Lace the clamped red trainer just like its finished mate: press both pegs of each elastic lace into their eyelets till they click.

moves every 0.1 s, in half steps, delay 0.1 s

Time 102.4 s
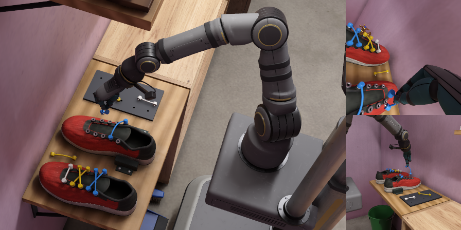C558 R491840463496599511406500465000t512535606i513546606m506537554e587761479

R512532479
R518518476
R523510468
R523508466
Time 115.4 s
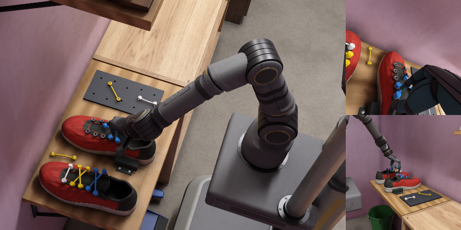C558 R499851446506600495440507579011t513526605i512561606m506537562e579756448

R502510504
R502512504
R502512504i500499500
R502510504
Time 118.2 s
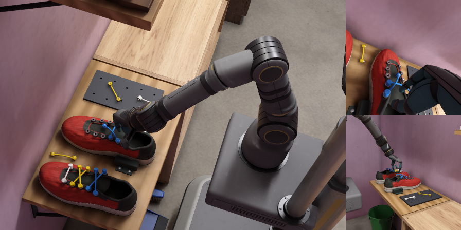C558 R502850452505600495440507579008t513526605i512556606m506537562e582755449

hold
R495500506500520500500
R489500511500544498500
R482502518498570498500
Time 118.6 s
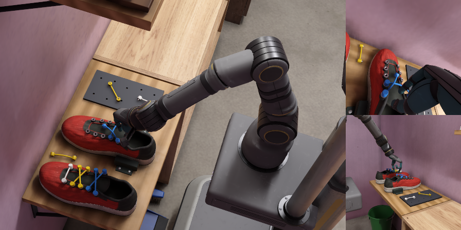C558 R502850453505600495444507582007t513526605i513554606m506537562e582755449

R478502520498586498500e435532506
R478502522498594500500e429538508
R476502522498598500500
R476502522498600500500
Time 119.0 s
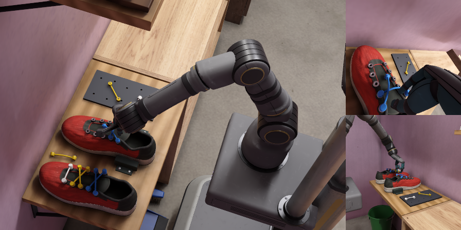C558 R498850457503600491489509599007t513526605i513554606m506537562e572759450

R476502522498600500500
R476504522498598500500
R478504522498594500500
R480504518498584502500
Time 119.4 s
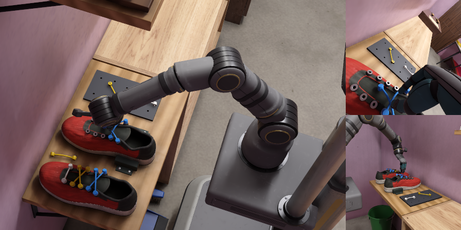C558 R495850461497599490545510589007t513526605i513554606m506537562e561768450

R482502516500570502500
R489500511500544500500
R495500506500522500500
hold
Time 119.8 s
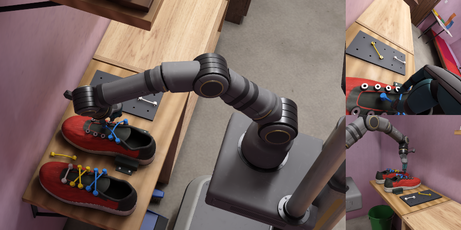C558 R493851464493599492575511565007t513526605i513554606m506537562e553776451

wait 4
R500498502
hold
R500498504
hold
hold
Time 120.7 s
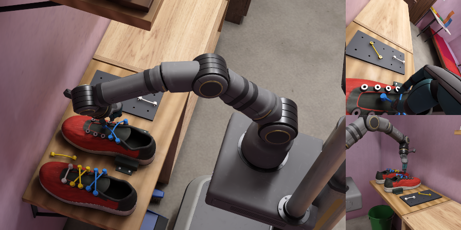C558 R493851464493599492576511564007t513526605i513554606m506537562e553776451

R500508498505504494500
R498518496509506489500
R497526494511508487500
R496530496509508489500
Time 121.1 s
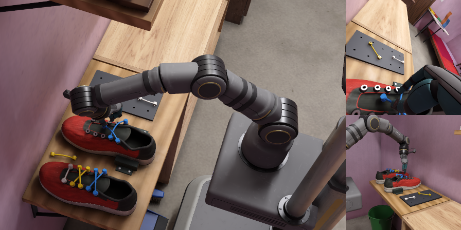C558 R493852464495600494577508563007t513526605i513554606m506537562e551778451

R500528498507506493500
R500526500
hold
R500508502
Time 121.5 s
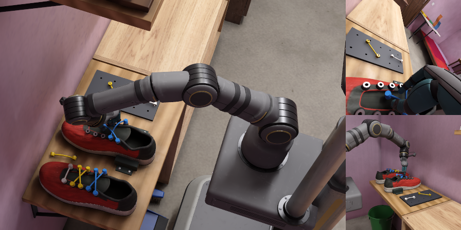C558 R493857463501600498580500561007t513526605i513554606m506537562e548784449

hold
hold
hold
Rt500504500i501496500
Rt500506500i501494500
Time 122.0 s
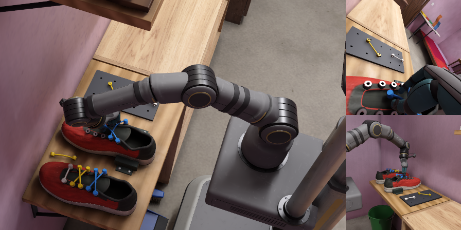C558 R493858463501600499580500561007t513526605i513554606m506537562e547785449

Ri501493500
Rt500506500i501493500
Rt500506499i501493499
Rt500506500i501493499
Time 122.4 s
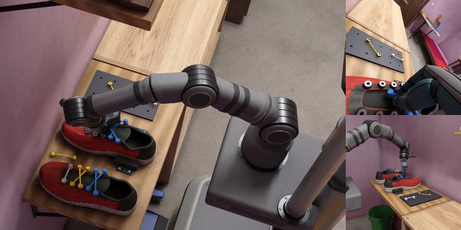C558 R493858463501600499580500561000t513532605i514547606m506537562e547785449

Rt500507499i501493498
hold
Rt499507498i500494498
Rt500510497i501490497m500500498
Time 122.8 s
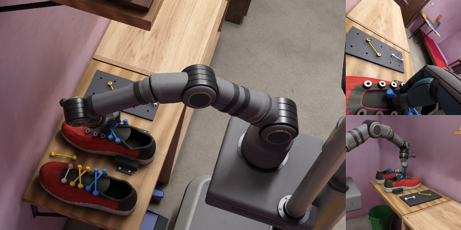C558 R493858463501600499580500561000t513533606i514545606m506537562e547785449

Rt500511496i501489496m500500497
hold
R502496502m500500497
R506486503499504506500m500500497
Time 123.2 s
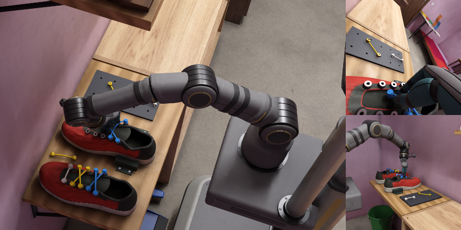C558 R493858463501600499580500561000t513534605i514545606m506537560e547785449

R514476505499508512500
R523470508502516522500m500500497
R533474511503522532500
R541480512506526539500m500500498e565422512
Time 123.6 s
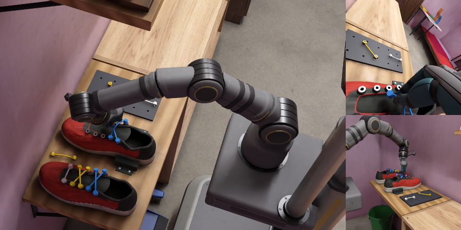C558 R494855464495600499582505558000t513534605i514544606m506537557e551780450

R543488512506526539500
R539494512507522535500m500500499
R529500511505518529500e545458490
R519500510e529476487
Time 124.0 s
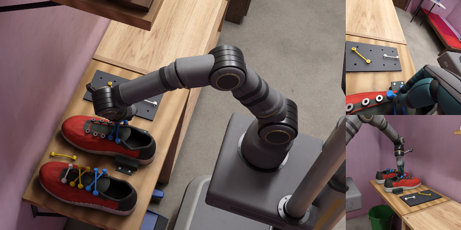C558 R501852466471596506586524545000t513534605i514544606m506537555e561767451

R509500507e513488489
R504500504502502502500e504498496
hold
hold
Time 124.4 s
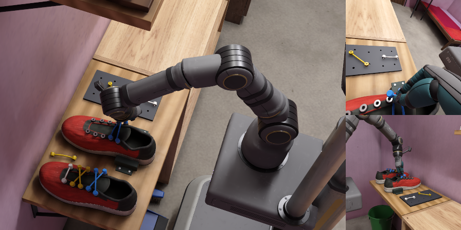C558 R503853467466594508586528542000t513534605i514544606m506537554e565764450

R500498502
hold
R500500500
R498502500
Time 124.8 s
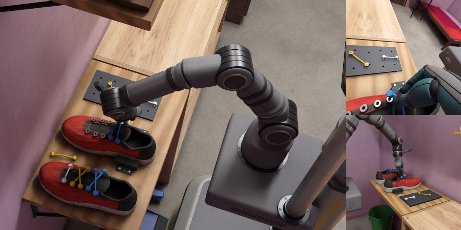C558 R503852467466594509586528542000t513534605i514544606m506537554e565764450

R496504500
R494506499
R494504499
hold
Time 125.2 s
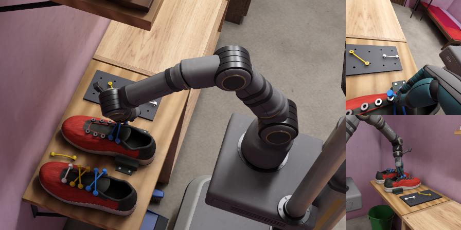C558 R502853466466594509586528542000t513534605i514544606m506537554e564765449

hold
hold
R500506500
R500510500
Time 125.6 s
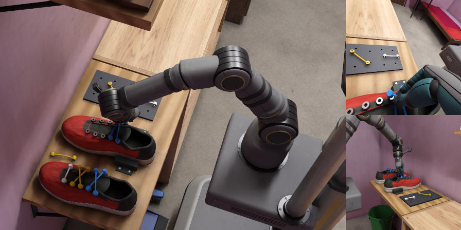C558 R502854466466594509586528542000t513534605i514544606m506537554e564765449

R502510498e497502490
R506506499
R508502499
R508500499
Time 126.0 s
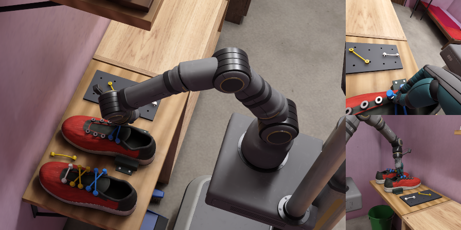C558 R502855465466594509586528542000t513534605i514544606m506537554e563765448

R508500499
R510500499
Ri502490497
R506500501
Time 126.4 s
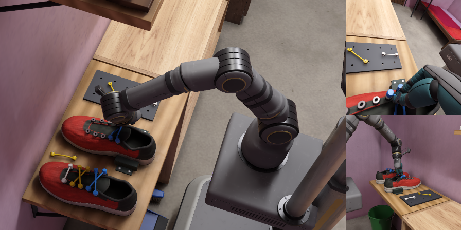C558 R503855465466594509586528542000t514534605i514544606m506537554e564765448

hold
hold
hold
hold
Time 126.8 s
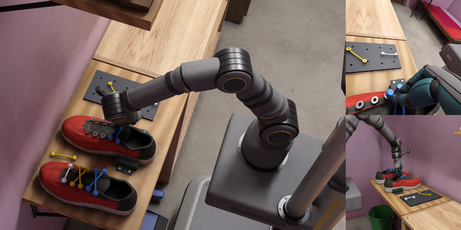C558 R504855465466594508586528542000t514533605i515543605m506537554e565765448

Rt499499500
hold
hold
Rt499499499
Rt499499499
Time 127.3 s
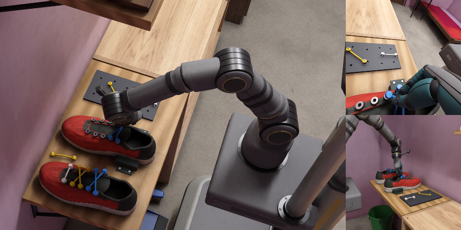C558 R504855465466594509586528542000t514530606i515541605m506537554e565765448

hold
Rt498499499
Rt498498499
Rt498498499
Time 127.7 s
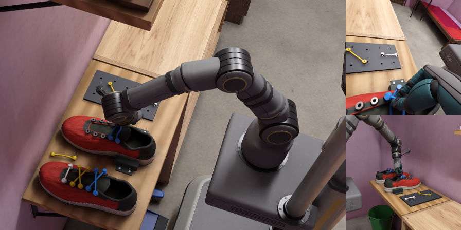C558 R504855465466594509586528542000t514527605i515539604m506537554e565764448

Rt498497500
Rt498496500
Rt498495500
hold
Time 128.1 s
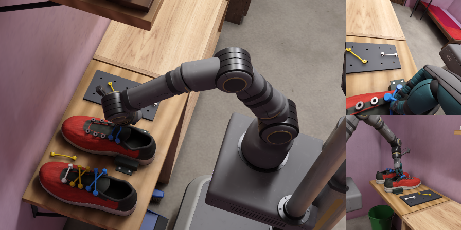C558 R504855465466594509586528542001t512522605i516535603m506537554e565764448

Rt499495500
Rt499496500
R500494502498496500500
R502482502498490500500
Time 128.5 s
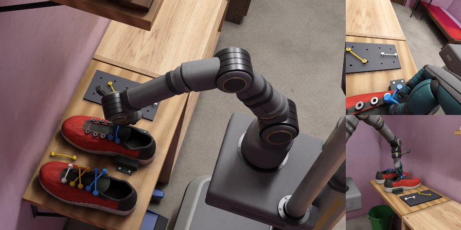C558 R504855465466594509586528542006t511517605i516533602m506537554e565764448

R502472504492478499500
R503472508476456500500
R501478512462440500500
R501486514456436498500
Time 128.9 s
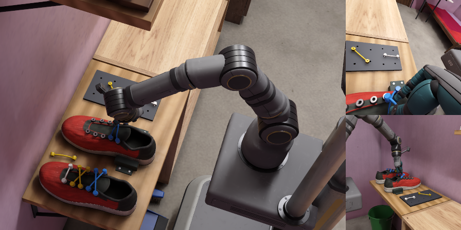C558 R504852465466594500581529550007t510515605i516533602m506537554e568762449

R499492512462446497500
R499496508474466498500
hold
R500498502496494500500
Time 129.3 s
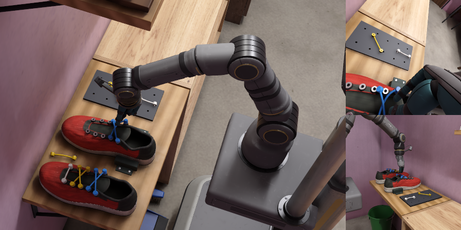C558 R503851466472591469563542566007t510515605i516533602m506537554e572760454

hold
hold
R492502499513510489500t501505500i499505502m500500504
R482504496526520478500t502514499i497516503m500500505
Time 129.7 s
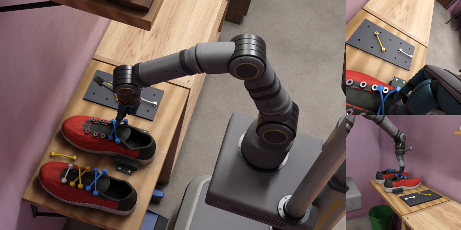C558 R503850466473590467561543567007t510515605i516533602m506537554e572760454

R472506493542532464500m500500505
R467508493548538456500m499500505
R467510493546536454500
R472510495540532459500i500502501
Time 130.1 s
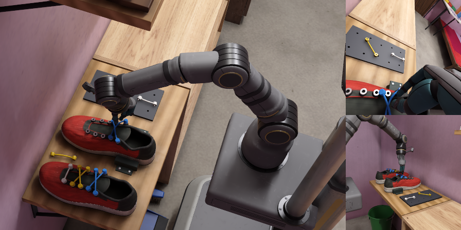C558 R500851466486598487576519562002t512527604i514547605m506537560e561768451

R482506496524520474500t500501500m500500501
hold
hold
hold
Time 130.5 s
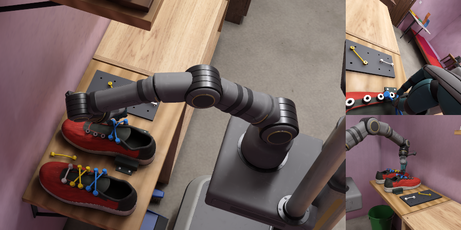C558 R497852465504600506585494552001t513529604i514549606m505537562e549782447

hold
R500510502
R500518502
R500526502
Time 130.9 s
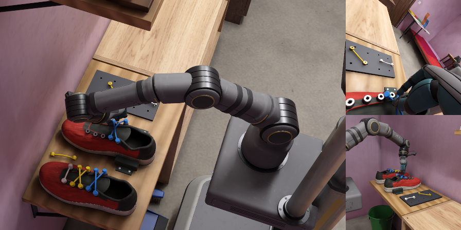C558 R497853465504600506585494552001t513529604i514549606m505537562e549782447

R500524500
hold
R502506500
R502502502
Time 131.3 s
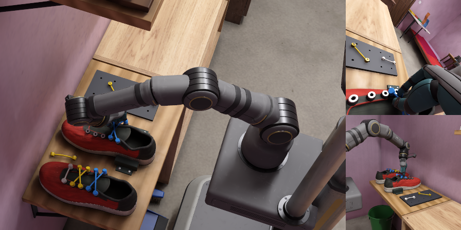C558 R497856465504600506585494552001t513529604i514549606m505537562e548784447

hold
hold
Rt500504500i500495500
hold
Rt500504500i501494499
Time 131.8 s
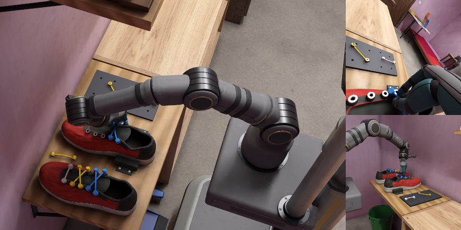C558 R498856465504600506585494552000t513530604i514548606m505537562e548784447

R500502500500500500500t500504500i501492498
Rt500505500
hold
Rt500506500i501493498
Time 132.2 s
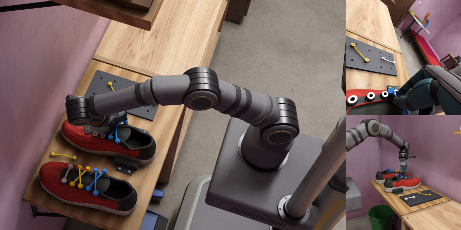C558 R498856466504600506585494552000t512532605i514546606m505537562e548784447

Rt500505498
R500496502t501510496i502488496m500500497
R500486502
R504478502496502504500
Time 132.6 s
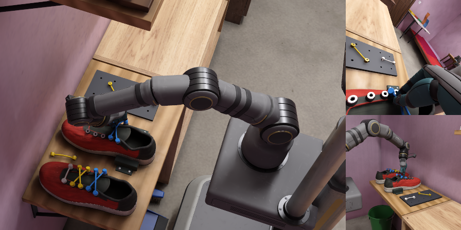C558 R498856465504600506585494552000t512532606i514544606m505537562e548784447

R512476505489506509500t501510497i502491497m500500497
R517480508483510512500t501509498i501493498
R517486508481512514500m500500497
R513492507485510513500
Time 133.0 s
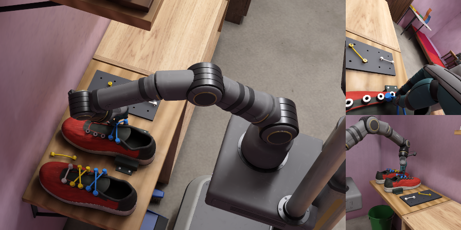C558 R499853466500600501587499550000t513532605i515543606m505537558e551779448

hold
hold
R502500502m500500501
hold
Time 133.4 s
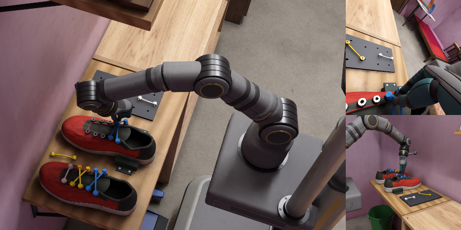C558 R500852466494600495589507546000t512532606i514542605m505537556e554775450

hold
hold
hold
R500492504
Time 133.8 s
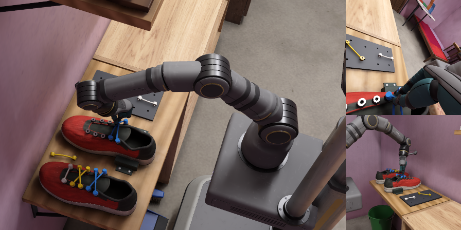C558 R501853466494600495589507546000t512532606i514542605m505537557e554775450

R499486506
R499486510
R501492512
hold
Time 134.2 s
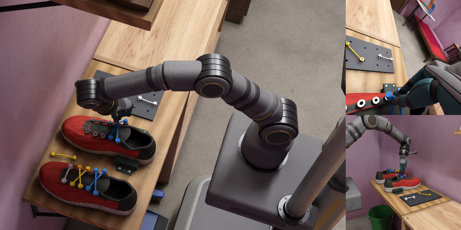C558 R500851467494600495589507546000t512532606i514542605m505537557e554775450

Ri501494498
R500498504
hold
Rt501510497i501494498
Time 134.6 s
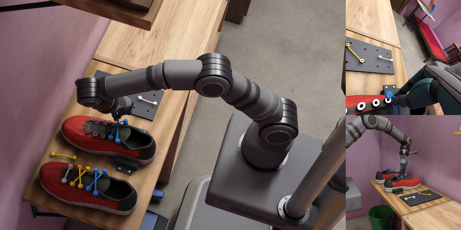C558 R501851468494600495589507546000t512532606i514541605m505537557e555774451

Rt501511497i501493498m500500499
Ri501493497
Rt502512496i502492497m500500498
hold
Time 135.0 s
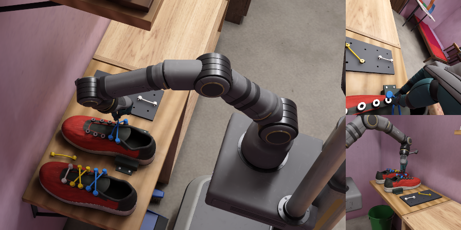C558 R500851468494600495589507546000t512532606i514541605m505537557e554775451

Rm500500498
Ri500493497
hold
hold
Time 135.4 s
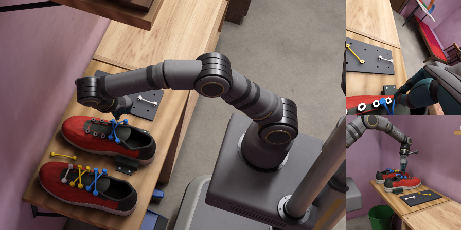C558 R500851468494600495589507546000t510535605i516539604m505537555e554775451

Rt504502500i499503501m500500501
Rt504502500m500500504
Rt504503499i500501500m500500505
Rt503508498i500495498
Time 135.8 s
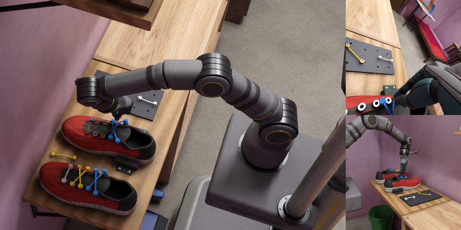C558 R500851468494600495589507546000t510534605i515543605m505537557e554775451

Rt503508498i501494498
Rt503510497i501492497m500500498
R500496502t503508498i501493498
R500492504t503506498i500495498
R499486506
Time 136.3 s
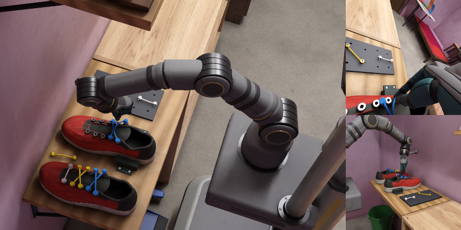C558 R500851468494600495589507546000t509536605i515542605m505537558e554775451

R499482506m500500501
R501482506t504508498i501494498m500500501
R503486506t504509497i501493497m500500499
R506490505t504508498i501493498m500500498
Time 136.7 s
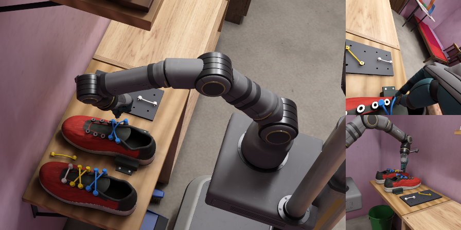C558 R500848469494600495589507546000t509535605i514542605m505537558e555774451

R508494503t504507498i501495498
R508496501t504508498i501494498
Rt504507498i501494498
hold
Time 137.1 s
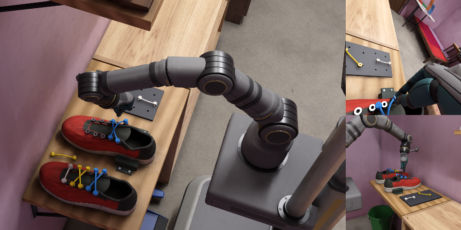C558 R501847469494600495589507546000t509536605i514542605m505537556e556773451

Rt504505499i501496499m500500501
Rt504504499i501497499m500500503
Ri500498499m500500504
Rt503504499
Rt503502499i499501500m500500503
